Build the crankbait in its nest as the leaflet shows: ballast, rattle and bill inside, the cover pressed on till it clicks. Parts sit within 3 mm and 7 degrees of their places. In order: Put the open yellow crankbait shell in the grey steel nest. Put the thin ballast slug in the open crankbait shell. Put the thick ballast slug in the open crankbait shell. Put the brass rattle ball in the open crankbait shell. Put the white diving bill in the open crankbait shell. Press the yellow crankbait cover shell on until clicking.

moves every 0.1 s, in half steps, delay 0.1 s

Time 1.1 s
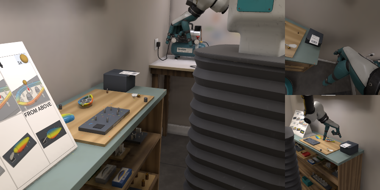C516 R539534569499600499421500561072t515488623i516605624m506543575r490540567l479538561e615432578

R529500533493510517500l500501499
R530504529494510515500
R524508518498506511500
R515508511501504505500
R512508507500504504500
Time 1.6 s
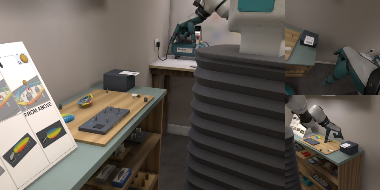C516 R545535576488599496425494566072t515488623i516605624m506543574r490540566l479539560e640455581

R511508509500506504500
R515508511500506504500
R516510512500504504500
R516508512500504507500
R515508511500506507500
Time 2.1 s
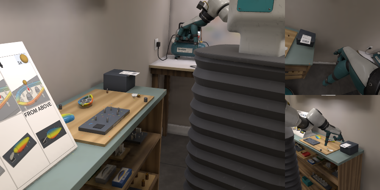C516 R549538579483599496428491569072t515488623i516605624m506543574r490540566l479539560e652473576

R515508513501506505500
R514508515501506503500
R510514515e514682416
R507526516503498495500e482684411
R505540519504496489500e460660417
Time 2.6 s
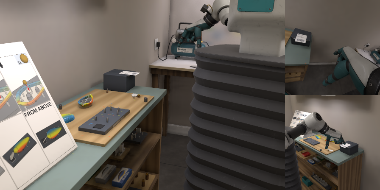C516 R553541583481598497431489571072t515488623i516605624m506543574r490540566l479539560e658510559

R503544523506494485500e454616436
R503544523507494483500e457580454
R497540517507488481500e442574460
R486536508503482479500
R482522499500482484500
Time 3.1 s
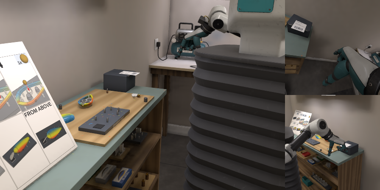C516 R554552588496600500424497564072t515488623i516605624m506543574r490540566l479539560e642536545

R489508496501490491500
hold
hold
R498498499500500500500
hold
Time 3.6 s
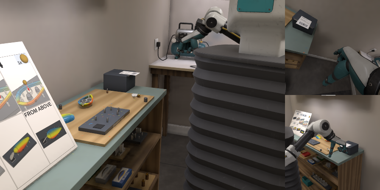C516 R553553588500600500421500561072t515488623i516605624m506543574r490540566l479539560e638539543

B500500501
B499500505
B498499511
B496499518
B495498526
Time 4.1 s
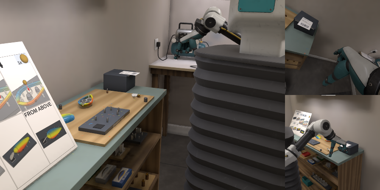C516 R550553587500600500419500559072t515488623i516605624m506543574r490540566l479539560e636539545

B494498533
B492498540
B491497547
B490496552
B489496558
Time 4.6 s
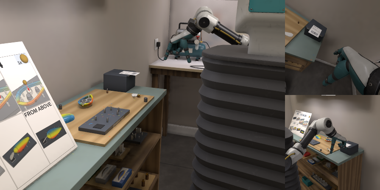C516 R536553579500600500411500545072t515488623i516605624m506543574r490540566l479539560e628539551

B488496564
B487495568
B486495572
B486495575
B485494580
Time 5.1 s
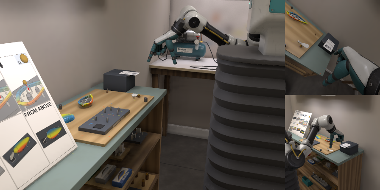C516 R519553564500600500403500524072t515488623i516605624m506543574r490540566l479539560e616539556

B484494581
B484494583
B484494584
B484494585
B484494586
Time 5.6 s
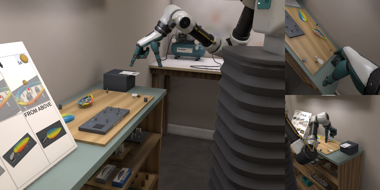C516 R500553535500600500401500490072t515488623i516605624m506543574r490540566l479539560e592539560

B484494585
B484494583
B485494582
B485493580
B485493578
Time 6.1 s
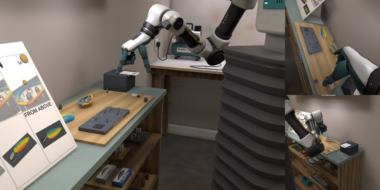C516 R489554502501600500408501460072t515488623i516605624m506543574r490540566l479539560e573538558

B485495572
B486496567
B488496563
B490496559
R499500502 B491497553
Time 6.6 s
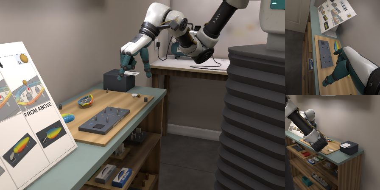C516 R493553478500600500421500439072t515488623i516605624m506543574r490540566l479539560e558538553

B492497546
B493497539
B494498533
R501498505 B495499527
B496499520
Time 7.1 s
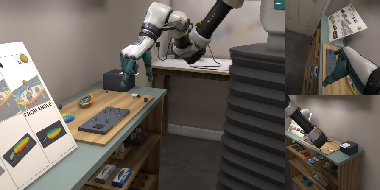C516 R496553465500600500431500428072t515488623i516605624m506543574r490540566l479539560e550537548

B497499512
hold
hold
hold
hold
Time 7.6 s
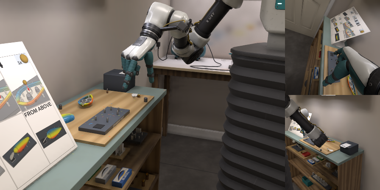C516 R497553463500600500432500427072t515488623i516605624m506543574r490540566l479539560e549537548

R474498517500508500500t500511501i500489501
R439496534500518500500
R406496552502530501500t500513501i500486501
R388498562499538502500t500505501i500495501
R378502571499544502500t500520501i500480501m500500498r500500498l500500498
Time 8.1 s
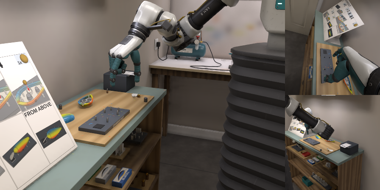C516 R480553470500600500420500440051t515501625i516591626m506543574r490540566l479539560e536520558

R379504578501546503500t500506500i500494500m501500500r500500499l501500500
R385512588501550503500t501520499i501481499m500500498r500500498l500500498
R397522600499552502500t500494499i500508499m500500501r500500501l500500501
R416544606499556502500
R439564606501556503500
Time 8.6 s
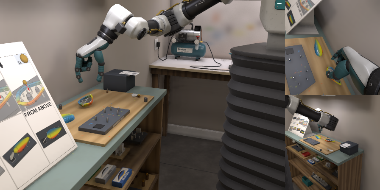C516 R451559490500600500402500478039t515510625i516584626m506543573r490540566l478539559e530511560

R473578579501546503500
R498576547502534501500
R511550520500518500500
hold
R506500506501502503500
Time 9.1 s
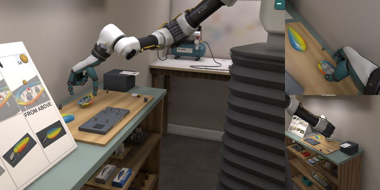C516 R447573500500600499400500503045t515506624i515588625m506543574r490540566l478539559e536522555

R506498506
hold
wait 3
R506494506
R508492507
hold
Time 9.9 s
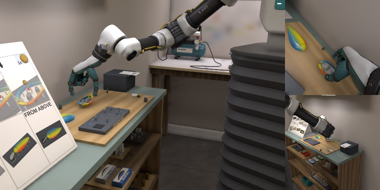C516 R447573501500600500400500504045t515506624i515588625m506543574r490540566l478539559e536523555

hold
hold
R508510502t500505500i500494500
R511522502
R511526502t500505500
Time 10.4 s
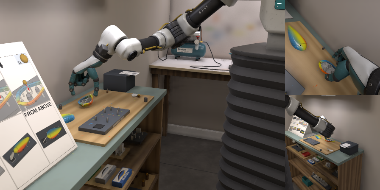C516 R448575500500600500400500504040t515509624i516583625m506543574r490540566l478539559e537524555

R507522504t500504500i500496500
R505522503t500511499i500489499m500500498r500501498l501500498
R503520502t500502500i500497500m500500501r500501500l501500500
R502512504t500498500i499504500m500500501r500500501
R504506505t500496500r500500501
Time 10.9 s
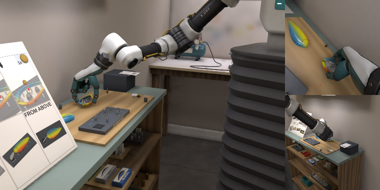C516 R449581500500600500400500504033t515513624i515579625m506543574r490541566l479539559e540528552

Ri500504500
Rt500499500
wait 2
Rt500506500i500495500
Rt500505500
Rt500505500i500495500
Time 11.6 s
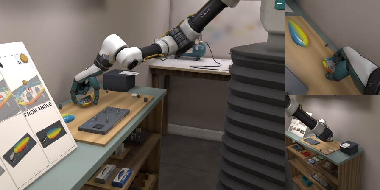C516 R449581500500600500400500504034t515513624i515580625m506543574r490541566l479539559e540529552

Rt500504500i500495500
Rt500499500i500499500
Rt500504500i500496500m500500499r500500499
Rt501509499i501492499m500500497r500500497l500500498
Rt501512498i501489498
Rm500500497r500500497l501500497
Rt501512498i501488498m500500497r500500497
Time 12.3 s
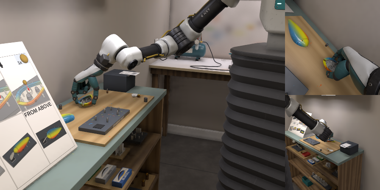C516 R449581500500600500400500504028t515517624i515576625m506543571r490540563l479539557e540529552

Rm500500497l501501498
Rm500500497r500500497l500500498
Rm500500497l500500498
R504492505
R505478503m500500497r500501497l500501498
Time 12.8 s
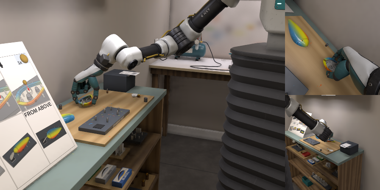C516 R449581500500600500400500504028t515517624i515576625m506544567r490540560l479540554e540528552

R507458500500502500500
R519442479500506500500m500500497l500501498
R533438454500510500500
R550450425500514500500m500501498r500501499l500501499
R559468409500516500500
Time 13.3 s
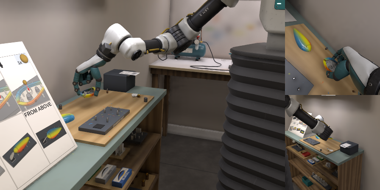C516 R453571494500600500400500509028t515517624i515576625m506544563r490541557l478541552e538527552

R561484401500518500500
R560494400500520500500m500501500r499501499
R558502404501520498500
R555510412501518498500
R543520433502514501500
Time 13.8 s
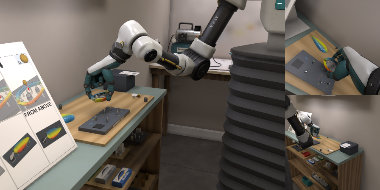C516 R468568468500600500403500526029t515517624i515576625m506545563r490542556l478542551e552548511

R530528455502510501500
R515522481
R507508495
hold
hold
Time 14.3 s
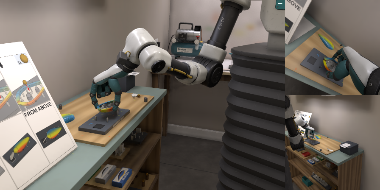C516 R472572462500600501405500530029t515517624i515576625m506545563r490542556l478542551e558550503

hold
R502510501501500498500
R501522503504500498500
R499528502
R502524501503500499500
R503514502
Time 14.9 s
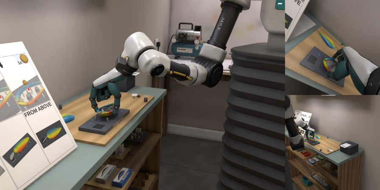C516 R471577462501600502405500530029t515517624i515576625m506545563r490542556l478542551e558550503

R504504500
hold
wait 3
Rt500509499i500491499
Rt500503500i500497500
Rt500499500i500501500
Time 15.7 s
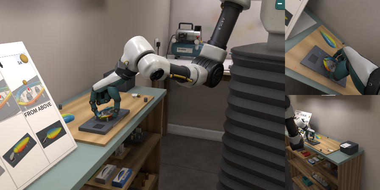C516 R472578462501600503405501530029t515517624i515576625m506545563r490542556l478542551e558550502

Rt500497500i500503500
Rt500495500i500505500
Rt500492500i500508500m500499505r500500503l500499501
Rt500494500i500506500m500498507r500499504l501498505
Rm500498507r500498507l500499504
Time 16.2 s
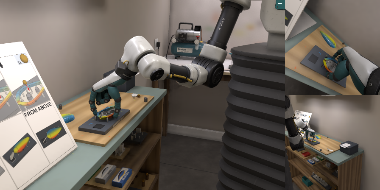C516 R472578462501600503405501530039t515510624i515584625m506544565r490542557l478541552e558550502

Rm500500506r500499504l500499503
Rm500500505r500501503l500500502
Rr500500502
Rr500500502l501500502
hold
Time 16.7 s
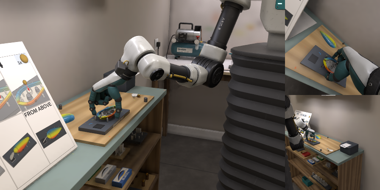C516 R472578462501600503405501530042t515508624i515585625m506543574r490541564l479540558e558550502

Rr500500502l500500502
hold
Rr500499501
R503486502l501499501
R503466502
R486448513
R458446533499500502500
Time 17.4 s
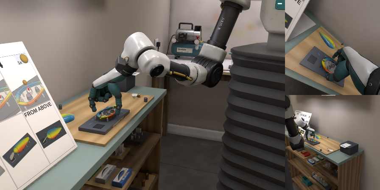C516 R472574462501600503405501530042t515508624i515585625m506543574r490540566l479539560e558550502

R427456555
R406472568497500501500
R396486572
R395494574
R399500571498500503500
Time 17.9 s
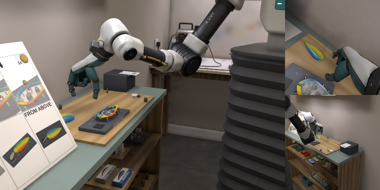C516 R447567478501600501405501530042t515508624i515585625m506543574r490540566l479539560e537539516

R406508568
R426520557498500503500
R451532541
R477532524
R494518510
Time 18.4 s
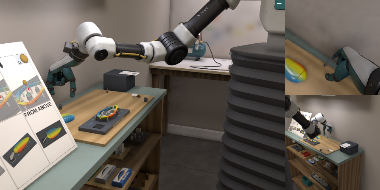C516 R430572489499600500405499530039t515508624i515579626m506543574r490540566l479539560e529533519

Ri500507500
R498510508499502497500i500508499
Ri500509499
Ri500510499
Ri499512499
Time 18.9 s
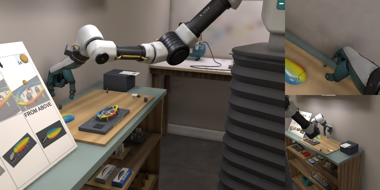C516 R430572489498600500405497530038t515508624i516579626m506543574r490540566l479539560e529533519

Ri499513499
Ri499514498
Ri499514498
R498508508t500507500i499500499
R493524505498502492500t500513500i500490499
R490542501i500489499
R494548499498502492500t500511500i500489500
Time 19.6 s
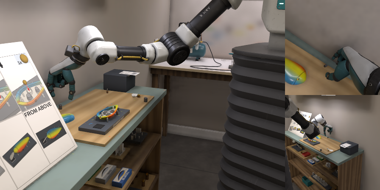C516 R430575489498600500405498530027t515516624i515572625m506543574r490540566l479539560e529533517

R500542500t500509500i500497501
R503524499t500509500i500499501
Rt501508498i501491497m500500499r500500499l500500499
R507500500t502520494i503479492m500500497r500500497l500500498
Rt502524491i504475489l501500497
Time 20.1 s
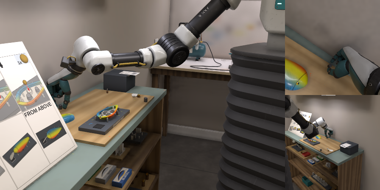C516 R428582489500600500405500531006t515530623i516559624m506543573r490540566l479539559e529533515

Rt501516495i503484494m500500497r500500497
Rt499490503i497515505m500500502r500500502l500500502
Rr500500502l500500502
Rt499491503m500500504
Rr500500501l500500501
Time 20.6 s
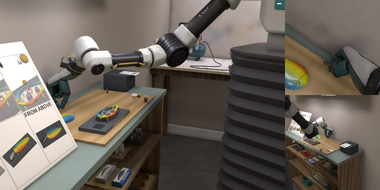C516 R429582489501600500405501531006t515532623i516561625m506543573r490540565l479539559e529533514

R507496500m500500501
hold
hold
R505498503
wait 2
R505494503t500506500i500496500
R505492503
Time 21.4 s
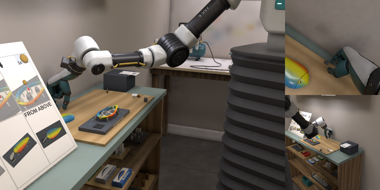C516 R429582488501600500405501531009t515529624i516564625m506543575r490540566l478539560e529533514

Ri500495500
Rt500505500i500495500
Rt500505500i500495500
Rt500505500i501495500
Rt500505500i501495500
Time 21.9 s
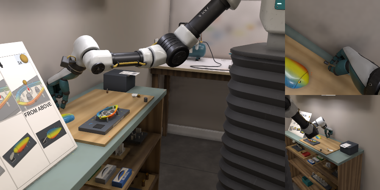C516 R429582488501600500405501531000t515538625i516556626m506543575r490540566l478539560e529533515

Rt500505500i501495500
Rt500505498i500495498m500500499l500500499
Rt501509497i501491497m500500497r500500497l501500497
hold
Rm500500497r500500497l501501497
